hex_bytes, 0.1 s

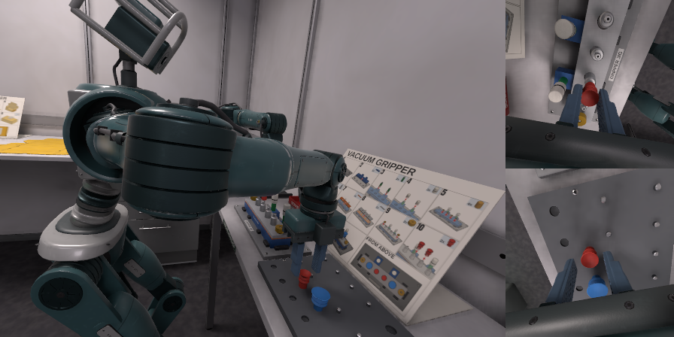R 140 298 424, 0 100 0, 95 0 32, 38. L 65 241 711, -1 100 1, -95 0 -31, 22. Base. Camera 345, 2 24 97, 99 -10 0

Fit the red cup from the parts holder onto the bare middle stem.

8047FB83F800800800E848017FF838800800800E7A800800800
